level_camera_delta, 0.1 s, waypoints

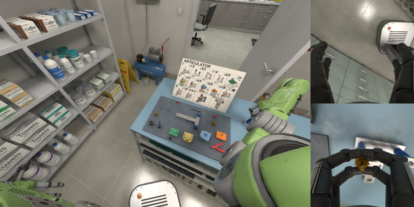R 632 607 391, 0 100 0, 97 0 -23, 0, tips 19 -5 131, 18 3 131, -18 3 131, -18 -4 131. L -486 611 11, 0 100 0, 98 0 17, 126, tips 18 74 147, 18 -74 147, -18 -74 147, -18 74 147. Base. Head -10 50. Camera 698, 0 77 64, 100 0 0

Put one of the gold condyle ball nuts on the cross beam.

R500501501t500509494i500488491m500488491r500513490 L499500500500500500500 B500500500 E503500
